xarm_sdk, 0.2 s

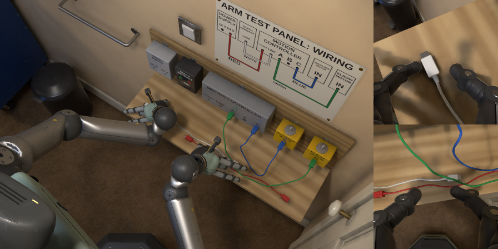R 583 -26 141, 63 3 -78, 8 -100 3, 37, tips 0 -28 145, 23 102 129, 0 27 146, -23 102 129. L 584 330 18, 18 66 -73, 95 -31 -5, 37, tips 0 28 145, 23 -103 129, 0 -27 146, -23 -103 129. Base. Camera 227 -325 1395, 26 33 -91, 71 -70 -5
right.set_servo_cartesian([582.8, -26.2, 141.5, 177.7, -38.7, 6.2])
right.set_gripper_position(250)
right.move_thumb(0.0, -28.1, 144.9)
right.move_index(23.0, 102.4, 129.2)
right.move_middle(0.0, 26.7, 146.5)
right.move_ring(-23.0, 102.4, 129.1)
left.set_servo_cartesian([583.7, 329.7, 18.1, -176.0, -42.9, 69.0])
left.set_gripper_position(247)
left.move_thumb(0.0, 27.6, 144.6)
left.move_index(23.0, -102.7, 129.0)
left.move_middle(0.0, -26.7, 146.4)
left.move_ring(-23.0, -102.5, 129.3)
base.move(0.0, 0.0, 0.0)

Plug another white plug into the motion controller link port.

right.set_servo_cartesian([582.9, -25.9, 141.4, 177.7, -38.7, 6.2])
right.set_gripper_position(249)
right.move_thumb(0.0, -28.3, 144.4)
right.move_index(23.0, 102.5, 129.1)
right.move_middle(0.0, 26.5, 146.4)
left.set_servo_cartesian([581.3, 330.6, 18.3, -175.5, -42.7, 68.6])
left.set_gripper_position(199)
left.move_thumb(0.0, 23.7, 144.5)
left.move_index(23.0, -103.1, 128.5)
left.move_middle(0.0, -22.7, 146.4)
left.move_ring(-23.0, -102.5, 129.4)
base.move(0.1, 0.0, 0.0)
